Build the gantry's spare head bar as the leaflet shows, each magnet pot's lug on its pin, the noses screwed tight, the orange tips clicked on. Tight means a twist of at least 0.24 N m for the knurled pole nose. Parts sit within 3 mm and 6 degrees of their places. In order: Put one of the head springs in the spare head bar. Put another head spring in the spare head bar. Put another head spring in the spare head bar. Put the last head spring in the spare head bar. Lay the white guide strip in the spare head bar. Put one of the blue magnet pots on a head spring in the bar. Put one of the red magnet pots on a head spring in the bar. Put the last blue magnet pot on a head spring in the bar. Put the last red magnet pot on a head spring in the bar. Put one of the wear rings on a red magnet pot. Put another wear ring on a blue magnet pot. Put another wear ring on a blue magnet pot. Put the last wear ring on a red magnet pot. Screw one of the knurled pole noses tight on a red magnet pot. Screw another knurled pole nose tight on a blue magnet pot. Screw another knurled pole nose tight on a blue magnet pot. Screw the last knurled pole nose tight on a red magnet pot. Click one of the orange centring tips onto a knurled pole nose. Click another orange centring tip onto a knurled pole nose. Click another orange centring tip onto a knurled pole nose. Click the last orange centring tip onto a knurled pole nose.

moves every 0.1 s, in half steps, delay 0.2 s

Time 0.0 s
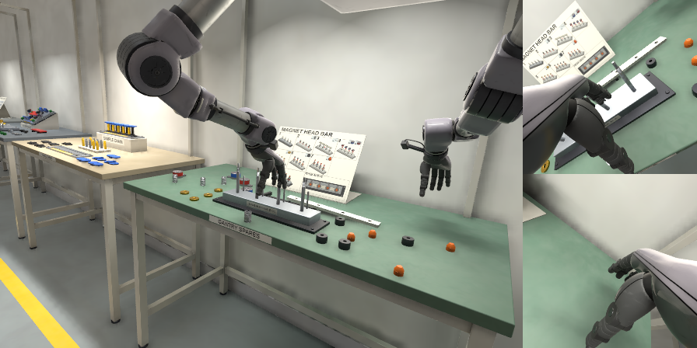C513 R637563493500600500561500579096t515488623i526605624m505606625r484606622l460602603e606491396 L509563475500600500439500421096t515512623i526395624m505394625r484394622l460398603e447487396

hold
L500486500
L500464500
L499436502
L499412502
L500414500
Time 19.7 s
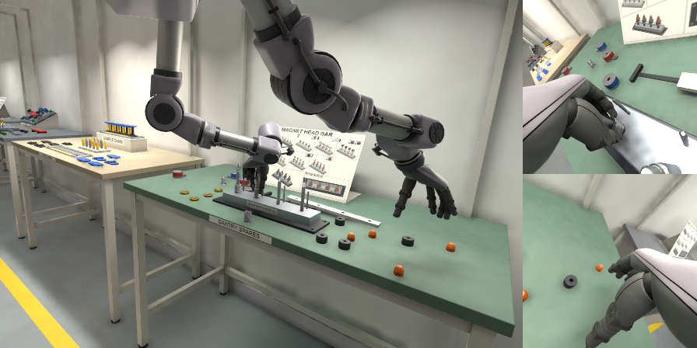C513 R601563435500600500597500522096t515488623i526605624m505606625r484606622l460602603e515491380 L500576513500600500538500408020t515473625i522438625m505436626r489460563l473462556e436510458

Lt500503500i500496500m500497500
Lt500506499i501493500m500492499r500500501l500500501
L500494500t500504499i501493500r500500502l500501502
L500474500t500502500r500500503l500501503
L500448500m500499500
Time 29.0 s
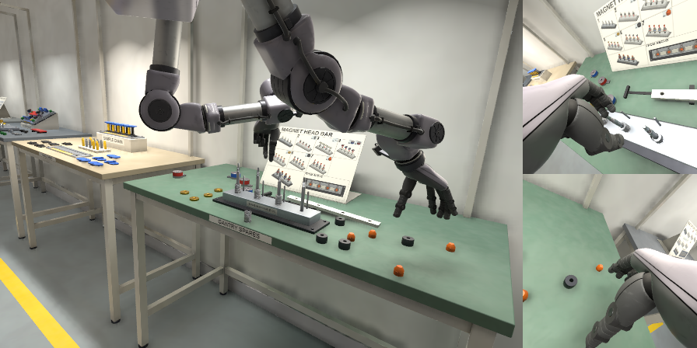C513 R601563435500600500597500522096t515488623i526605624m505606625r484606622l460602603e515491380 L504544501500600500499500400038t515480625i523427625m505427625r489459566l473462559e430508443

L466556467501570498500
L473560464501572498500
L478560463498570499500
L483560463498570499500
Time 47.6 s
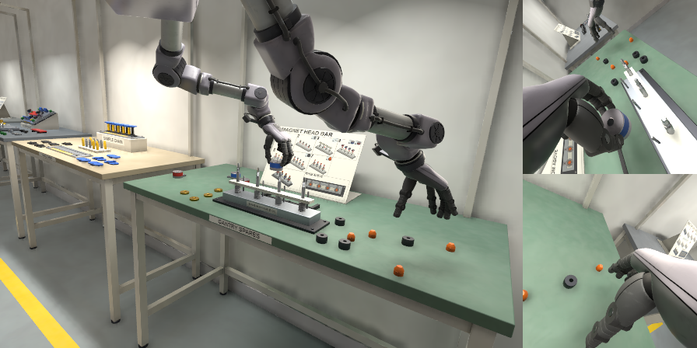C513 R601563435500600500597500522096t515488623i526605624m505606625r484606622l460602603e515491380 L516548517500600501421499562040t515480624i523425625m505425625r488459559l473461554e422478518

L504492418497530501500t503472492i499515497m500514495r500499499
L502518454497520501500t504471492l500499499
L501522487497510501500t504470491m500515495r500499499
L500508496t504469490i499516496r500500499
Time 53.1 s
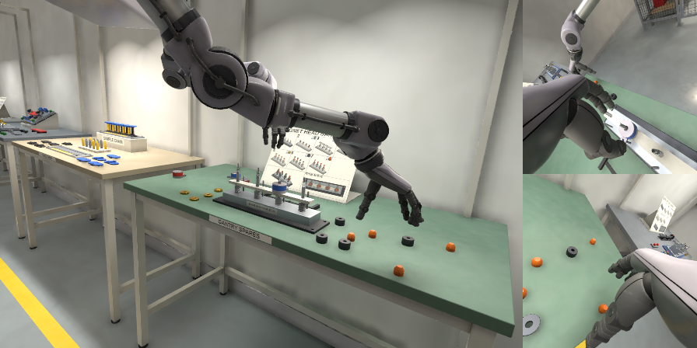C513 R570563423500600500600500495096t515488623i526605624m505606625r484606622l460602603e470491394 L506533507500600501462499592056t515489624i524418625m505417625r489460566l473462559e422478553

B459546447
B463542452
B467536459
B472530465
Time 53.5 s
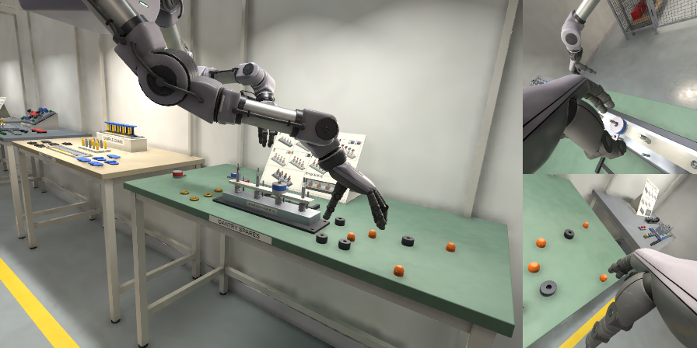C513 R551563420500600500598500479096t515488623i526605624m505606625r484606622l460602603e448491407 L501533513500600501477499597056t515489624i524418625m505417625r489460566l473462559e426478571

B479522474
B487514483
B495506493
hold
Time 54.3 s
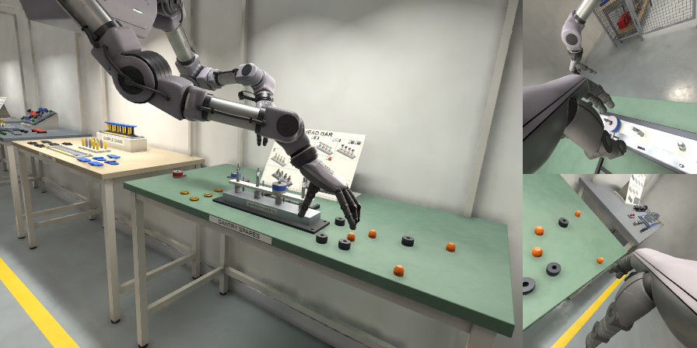C513 R539563419500600500595500470096t515488623i526605624m505606625r484606622l460602603e438491415 L499533517500600500487500599056t515489624i524418625m505417625r489460566l473462559e429478581

L499504506500488500500t500502500i500498500m500498500
L497510517500472500500
L494518529500454500500
L493522538500438500500
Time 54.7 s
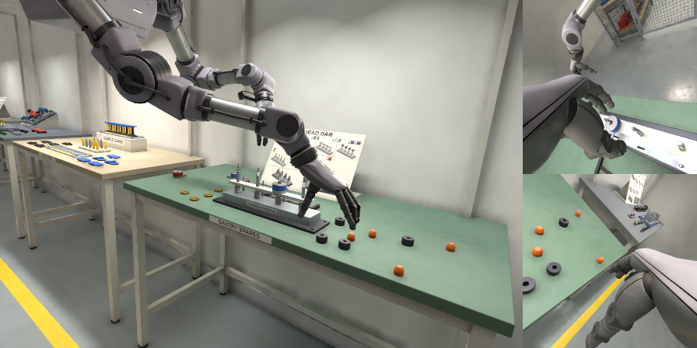C513 R539563419500600500595500470096t515488623i526605624m505606625r484606622l460602603e438491415 L499533517500600500481500598058t515490624i524417625m505417625r489460566l473462559e427475583

L492524540500430500500
L489524540498428499500
L489526540498428499500
L490526543501428498500
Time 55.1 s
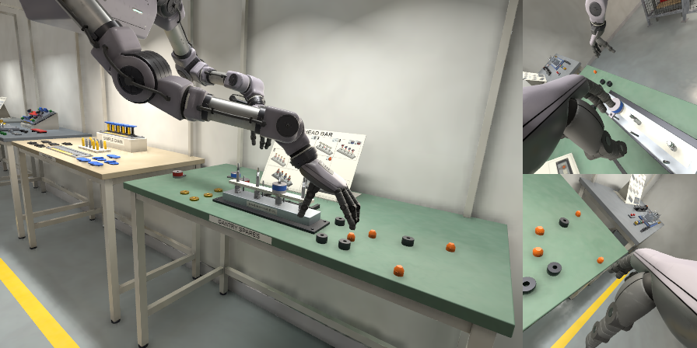C513 R539563419500600500595500470096t515488623i526605624m505606625r484606622l460602603e438491415 L498538525499600500441499581060t515491624i524416625m505416625r489460566l473462559e418468589

L493528542501426498500
L493526542501426498500
L491526544501426498500
L490528546503424499500
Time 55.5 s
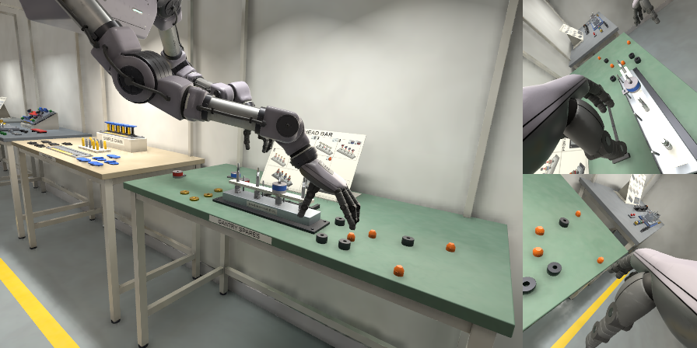C513 R539563419500600500595500470096t515488623i526605624m505606625r484606622l460602603e438491415 L496543533500600499409500542060t515491624i524416625m505416625r489460566l473462559e405475583

L491528544502424501500
L493526542502426501500
L491526544503426499500
L491526544503426499500
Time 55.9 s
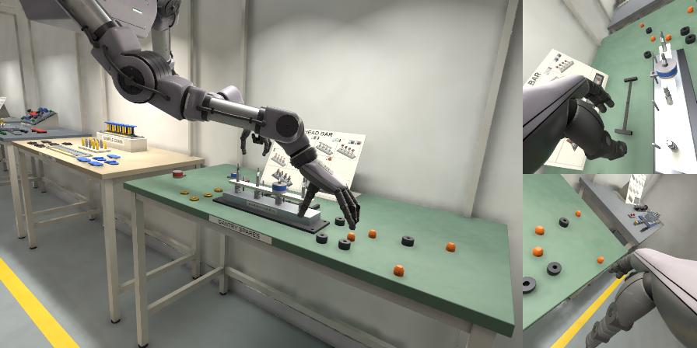C513 R539563419500600500595500470096t515488623i526605624m505606625r484606622l460602603e438491415 L494548542499600499400499491060t515491624i524416625m505416625r489460566l473462559e396485572

L491528544500424500500
L491526544500426500500
L491526544502426501500
L491528544502424501500
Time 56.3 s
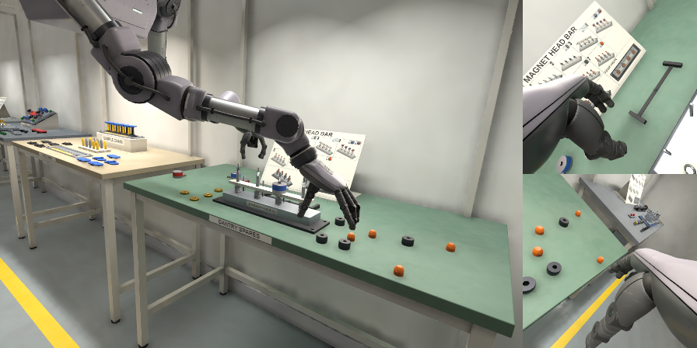C513 R539563419500600500595500470096t515488623i526605624m505606625r484606622l460602603e438491415 L492553551500600499418499443060t515491624i524416625m505416625r489460566l473462559e395493563

L491528544502424501500
L491526544502426501500
L491526544502426501500
L493526542502426501500
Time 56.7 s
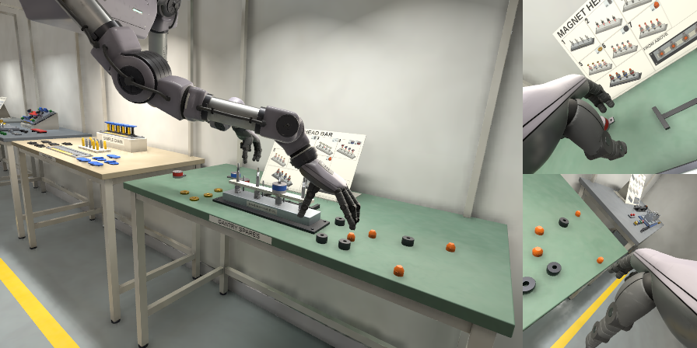C513 R539563419500600500595500470096t515488623i526605624m505606625r484606622l460602603e438491415 L490559561500600499458499409060t515491624i524416625m505416625r489460566l473462559e401498557

L491526544501426503500
L490526543501424503500
L491524544501426503500
L491524541502426501500
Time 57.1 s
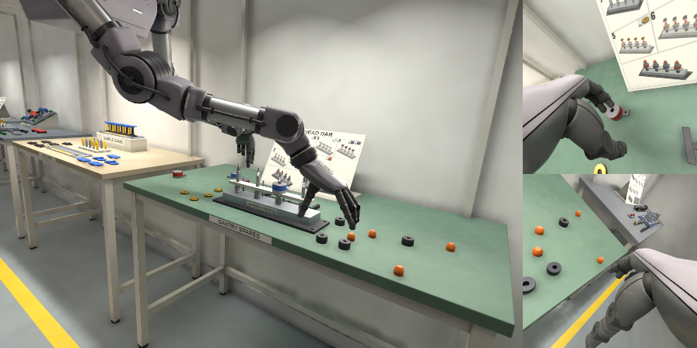C513 R539563419500600500595500470096t515488623i526605624m505606625r484606622l460602603e438491415 L489564570501600499508499400060t515491624i524416625m505416625r489460566l473462559e412500555

L491524544502428501500
L489526545501426503500
L491524544499428502500
L491524544500426500500
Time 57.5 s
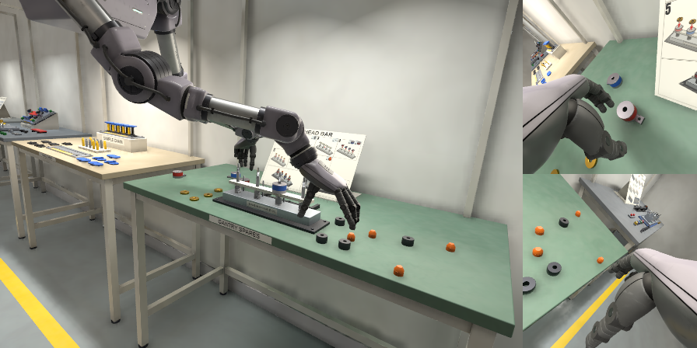C513 R539563419500600500595500470096t515488623i526605624m505606625r484606622l460602603e438491415 L487569578501600500557500418060t515491624i524416625m505416625r489460566l473462559e423499557

L492522540500432500500
L492520535500440500500
L495514527500454500500
L496510518499470502500
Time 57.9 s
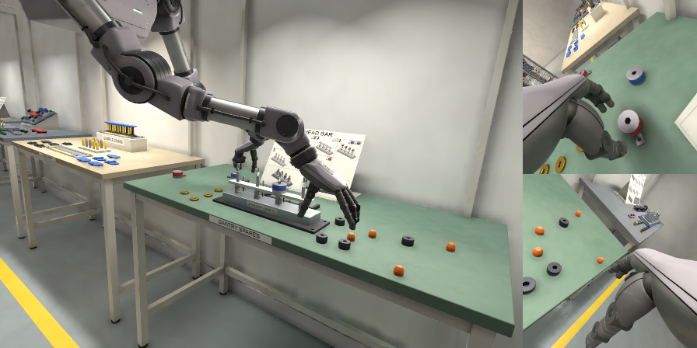C513 R539563419500600500595500470096t515488623i526605624m505606625r484606622l460602603e438491415 L485574587500600500590500456060t515491624i524416625m505416625r489460566l473462559e435496560

L497504508499486502500
hold
hold
L500500500
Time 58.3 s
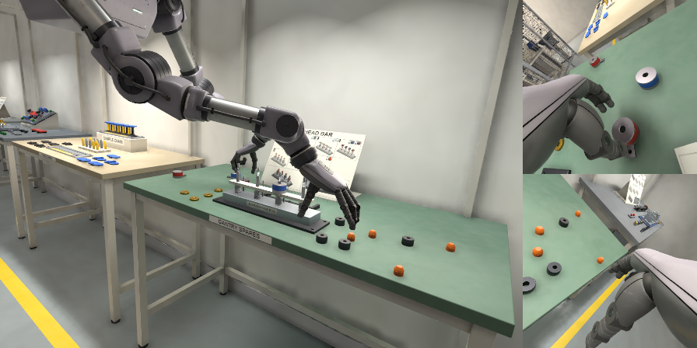C513 R539563419500600500595500470096t515488623i526605624m505606625r484606622l460602603e438491415 L484576590500600500597500474060t515491624i524416625m505416625r489460566l473462559e439494560

L500504500
L501516498
L501532498t500498500i500502500m500502500
L501542498t500494500i500505500m500505500
L501544498501500498500t500491500i499508500m500509500
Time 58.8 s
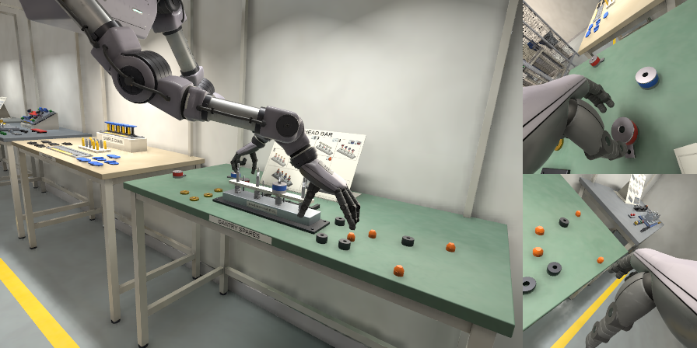C513 R539563419500600500595500470096t515488623i526605624m505606625r484606622l460602603e438491415 L484578590500600499597500474060t515491624i524416625m505416625r489460566l473462559e441495558

L500536500t500489500i499510500m500510500
L500526500t500489500i499511500m500511500
Lt501498500i500501500m500501500
L501506498t502485497i500506499m500506498r500499498l500500498
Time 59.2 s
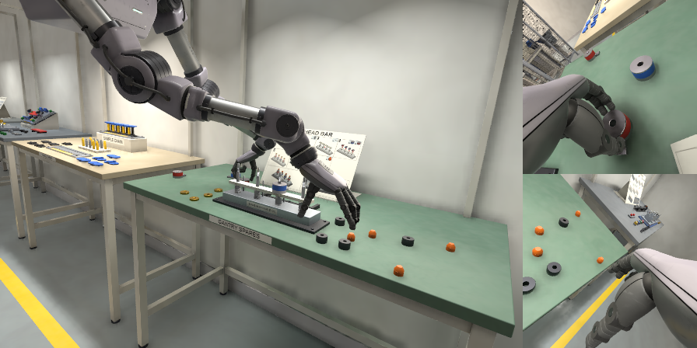C513 R539563419500600500595500470096t515488623i526605624m505606625r484606622l460602603e438491415 L484586590500600500597500474043t514482625i523424626m505425626r489460566l473462559e446496552

Lt504471492i499512497m500513495r500500497
Lt504466489i499517496m500516494r500500497l500500497
Lt504464487i498520495m500519493r500500497
Lt504464488m500520494r500500497l500500498
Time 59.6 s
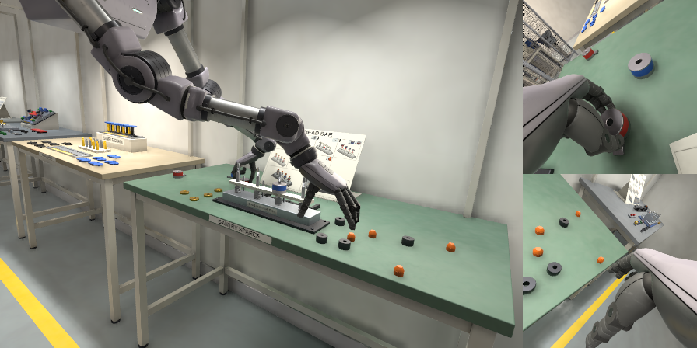C513 R539563419500600500595500470096t515488623i526605624m505606625r484606622l460602603e438491415 L484587590500600500597500474040t515480624i523425625m505425625r489460564l473462557e447496551

L500498500i498520495r500500497l500500498
L501484498500508500500r500500497l500500498
L503468495500520500500
L507454485502542501500t504464487r500499497l500499498
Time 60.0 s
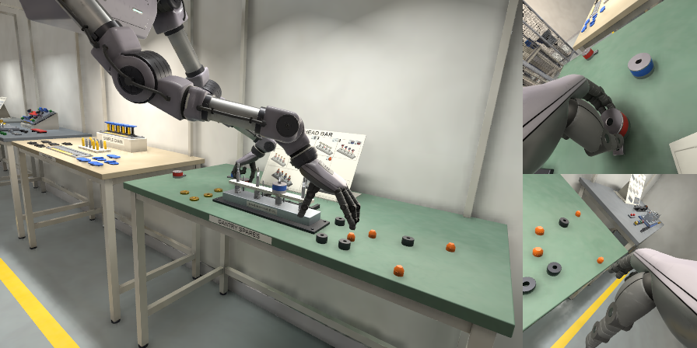C513 R539563419500600500595500470096t515488623i526605624m505606625r484606622l460602603e438491415 L484587590500600500596499474039t514480624i523425625m505425625r489460560l473462555e446497552

L514448473500558500500
L519450458500570500500
L523458451500572500500r500499499l500499499
L527468446500570500500
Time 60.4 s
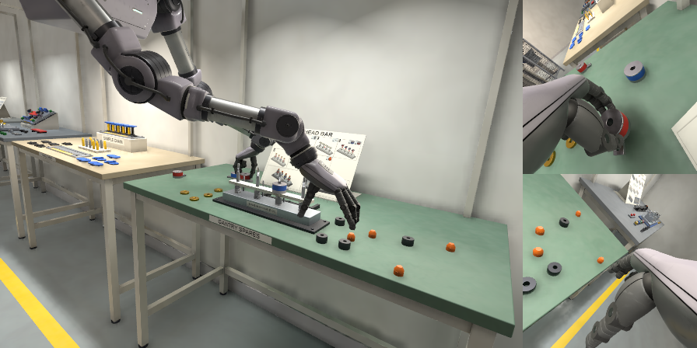C513 R539563419500600500595500470096t515488623i526605624m505606625r484606622l460602603e438491415 L486578586500600500583500444039t514480624i523425625m505425626r488459557l473462553e432499555

L528470444500570500500
L529472442500572500500r500499499l500499499
L527476441500572500500
L530478441500574500500
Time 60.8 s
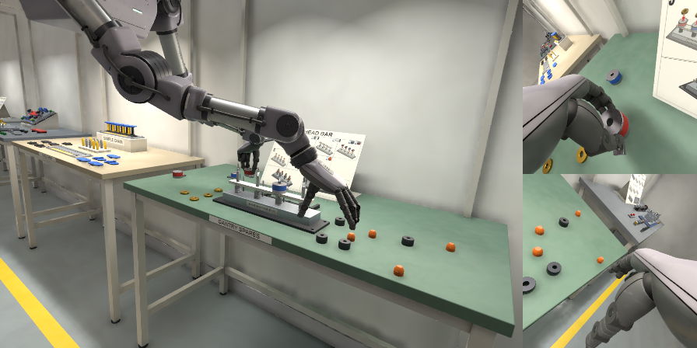C513 R539563419500600500595500470096t515488623i526605624m505606625r484606622l460602603e438491415 L492571575500600500545500411039t514480624i523425625m505425626r488458556l472461552e423503551

L529478442498572499500
L530478441498572499500
L527478441500570500500
L528478440500572500500
